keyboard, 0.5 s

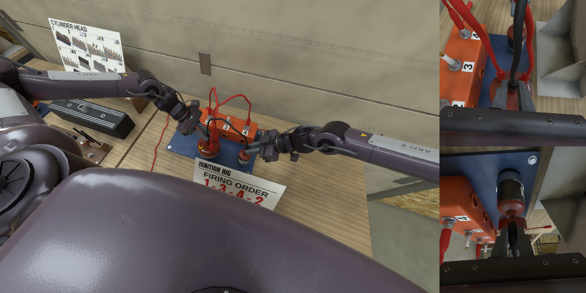R 118 551 288, -67 71 21, -30 0 -95, 16. L -56 544 349, 61 77 -20, -32 0 -95, 17. Base. Camera 1518, 0 88 48, 100 0 0

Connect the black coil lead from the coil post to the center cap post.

R> f13 x16 L> f13 x17
